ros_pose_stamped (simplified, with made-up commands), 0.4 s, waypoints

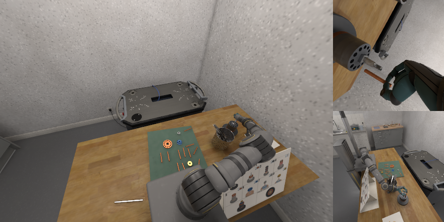R 407 -585 176, 50 -79 -37, 85 53 2, 0, tips 15 30 91, 16 45 92, 6 37 55. Base. Camera 17 133 816, 67 -21 -71, -30 -95 0
pose: {position: {x: 0.4067, y: -0.5849, z: 0.1758}, orientation: {x: 0.407, y: 0.721, z: -0.266, w: 0.494}}
gripper: {position: 0.0000}
thumb: {thumb_x: 0.0149, thumb_y: 0.0300, thumb_z: 0.0906}
index: {index_x: 0.0161, index_y: 0.0454, index_z: 0.0922}
middle: {middle_x: 0.0055, middle_y: 0.0367, middle_z: 0.0553}
base: {forward: 0.0000, left: 0.0000, turn_left: 0.000}

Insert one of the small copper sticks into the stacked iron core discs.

pose: {position: {x: 0.4085, y: -0.5863, z: 0.1615}, orientation: {x: 0.407, y: 0.721, z: -0.266, w: 0.494}}
thumb: {thumb_x: 0.0150, thumb_y: 0.0338, thumb_z: 0.0887}
index: {index_x: 0.0165, index_y: 0.0423, index_z: 0.0904}
middle: {middle_x: 0.0055, middle_y: 0.0367, middle_z: 0.0552}
